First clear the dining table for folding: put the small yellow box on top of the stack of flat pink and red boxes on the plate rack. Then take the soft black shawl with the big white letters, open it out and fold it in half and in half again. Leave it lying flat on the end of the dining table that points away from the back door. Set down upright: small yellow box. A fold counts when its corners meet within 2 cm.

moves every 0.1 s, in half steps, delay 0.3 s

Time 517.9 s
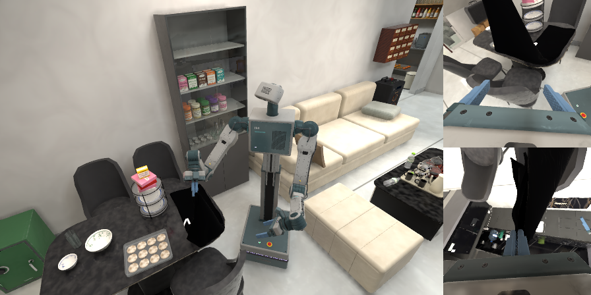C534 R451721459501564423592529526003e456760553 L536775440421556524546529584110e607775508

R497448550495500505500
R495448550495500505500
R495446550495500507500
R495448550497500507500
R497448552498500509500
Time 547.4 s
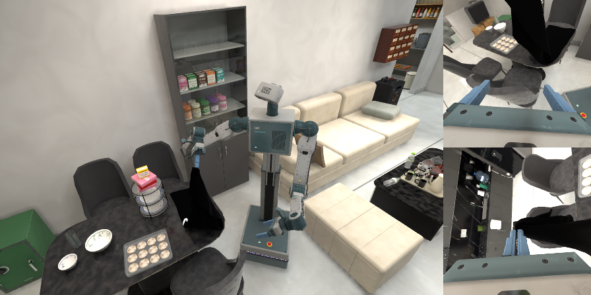C534 R453701492494556417460575553003e425736590 L536775440421556524546529584110e607775508

hold
hold
hold
hold
hold
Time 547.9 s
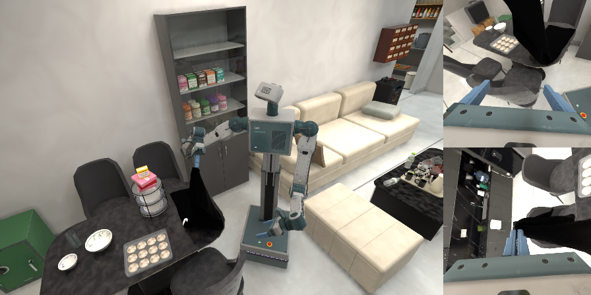C534 R453701492494556417460575553003e425736590 L536775440421556524546529584110e607775508

hold
hold
R512506487500498498500
R520516471499496496500
R528524459501494494500
R529526457501494494500
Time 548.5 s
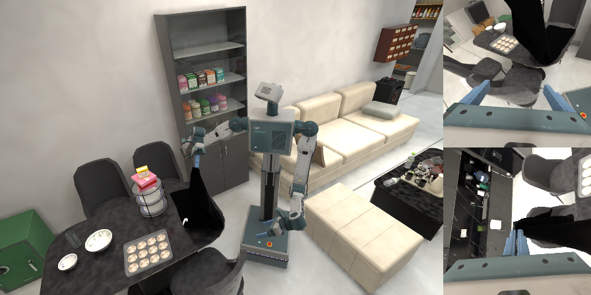C534 R453701492494556417460575553003e425736590 L536775440421556524546529584110e607775508

R528528459503494493500
R525532464503496495500
R521534467505496495500
R518538469507498494500
R516542470507498494500
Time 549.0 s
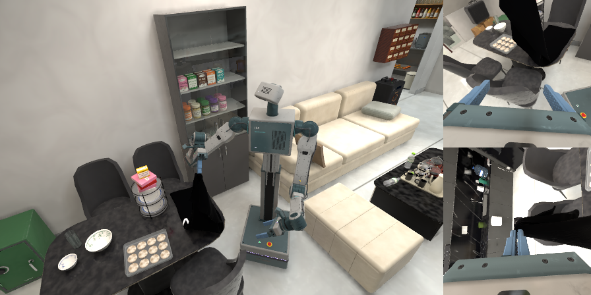C534 R458707484499557418461576553003e434748577 L536775439421556524546529584110e607775508

R514544472509498496500
R513546475510498498500
R512548479512498497500
R510550481510498498500
R511546483509500496500
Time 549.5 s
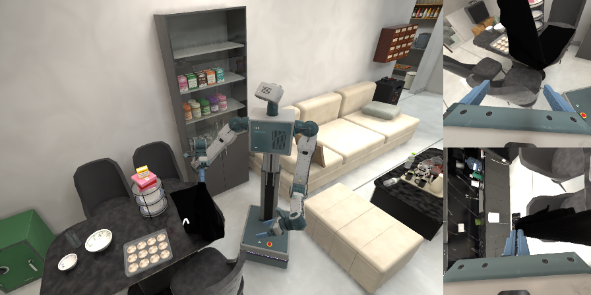C534 R461716477504561421463574556003e445758567 L536775440421556524546529584110e607775508

R508532490508500498500
R507514494504500499500
hold
hold
hold
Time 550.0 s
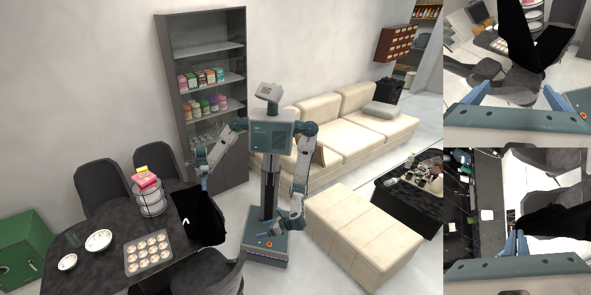C534 R463727472506567426465571561003e454765563 L536775440421556524546529584110e607775508

hold
R503496503
hold
hold
hold
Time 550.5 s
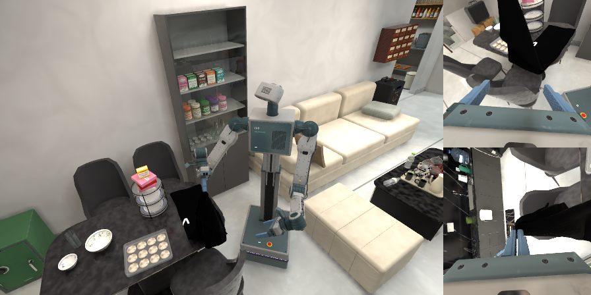C534 R463728472506568426465570562003e455765563 L536775440421556524546529584110e607775508

hold
hold
hold
hold
hold
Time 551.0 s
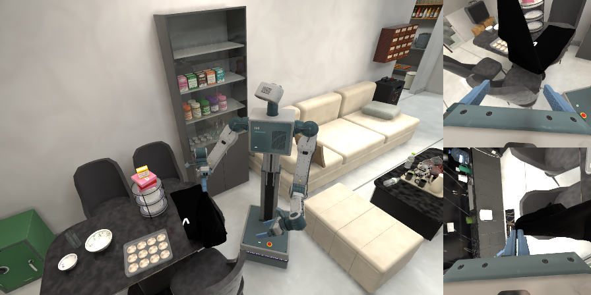C534 R463728472506568426465570562003e454765563 L536775440421556524546529584110e607775508

hold
hold
hold
hold
hold
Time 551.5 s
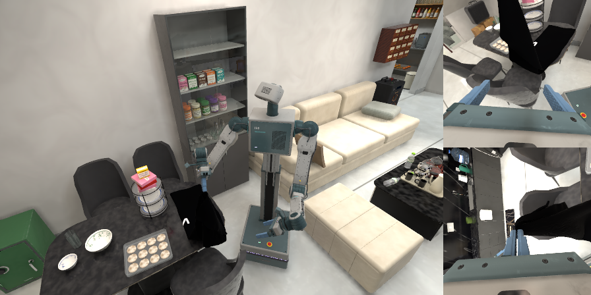C534 R463728472506568426465570562003e454765563 L536775440421556524546529584110e607775508

hold
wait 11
R490490521502502502500
R478486540503506505500
R467482556506508507500
R467482563506510507500
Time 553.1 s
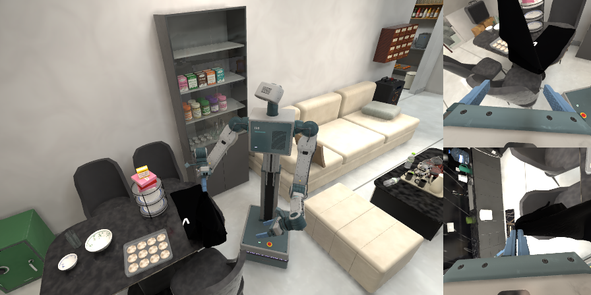C534 R463728472506568426465570562003e454765563 L536775440421556524546529584110e607775508

R467484565508510507500
R469488562510510506500
R469494562512510508500
R469500562514512507500
R469506562514512507500
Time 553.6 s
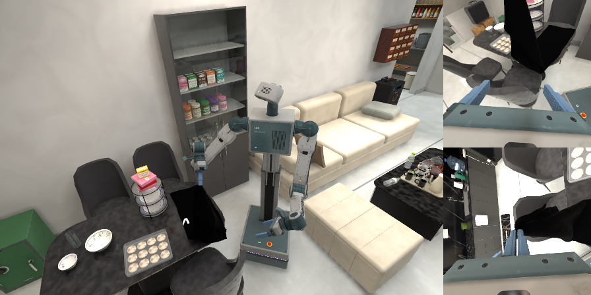C534 R456725484498571429466566567003e443759574 L536775440421556524546529584110e607775508

R469512562515512505500
R468520560517512504500
R468526558519512504500
R471534555521512504500
R472540551521510502500
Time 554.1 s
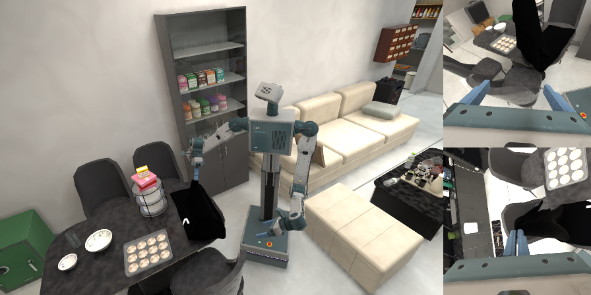C534 R449726495490576436468558575003e432748590 L536775440421556524546529584110e607775508

R475544546522510499500
R477548544520508500500
R478550542520508500500
R480552539520508500500
R482554539520508498500
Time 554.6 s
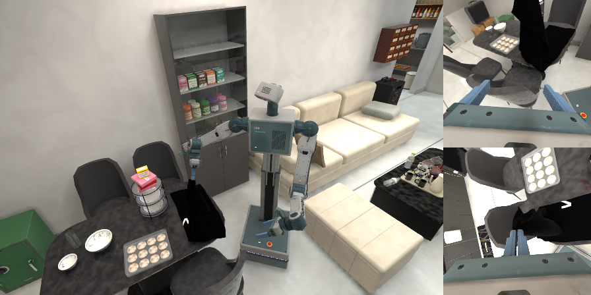C534 R441736507484586451475544586003e426738604 L536775440421556524546529584110e607775508

R482554539520508498500
R482554539520508498500
R484552540520506498500
R484552540518506500500
R485552542518506500500
